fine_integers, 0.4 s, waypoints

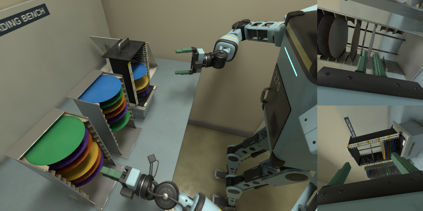R 505 -141 260, 93 37 0, 0 -1 -100, 110. L 606 420 176, 100 -1 0, 0 0 -100, 16. Base. Camera 361 543 694, 24 -64 -73, -95 -31 -4
50488,-14115,26017,-13693,9241,-9290,11000,60616,42000,17608,-12067,12141,-12200,1600,0,0,0

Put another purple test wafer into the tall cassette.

50465,-14130,25998,-13691,9237,-9289,11000,63506,41891,17434,-12072,12152,-12166,1600,2,0,1
